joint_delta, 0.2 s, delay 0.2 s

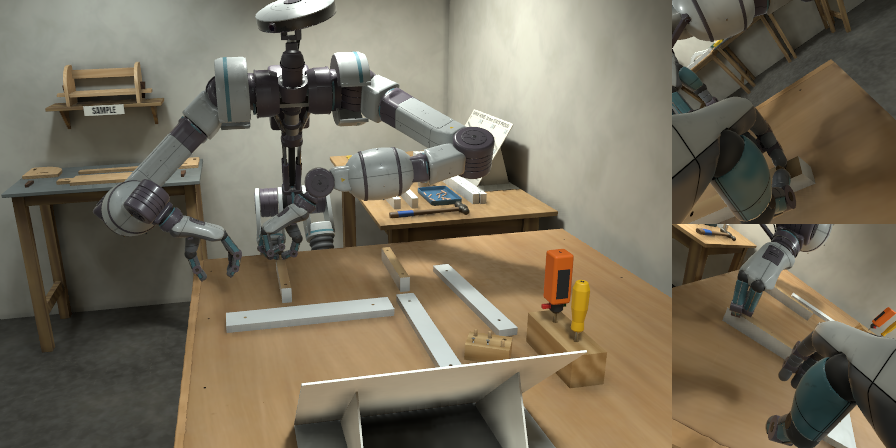R joints 45 47 -14 107 93 -88 -60, 590 -268 874, 0 14 -99, 1 99 14, 50, tips 22 22 153, 30 93 155, 6 93 154. L joints 95 36 -97 128 53 -48 14, 452 -96 833, 4 -2 -100, -12 99 -3, 0, tips 24 -43 132, 28 -67 134, 9 -56 79. Torso joints 453. Base. Camera 2153 -198 1496, -94 15 -31, 16 99 -3

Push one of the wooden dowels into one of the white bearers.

R500500500500500500500499t500500500i500499500m500500500 L503502503504504495501503t500505500i499495500m500500500 B500500500
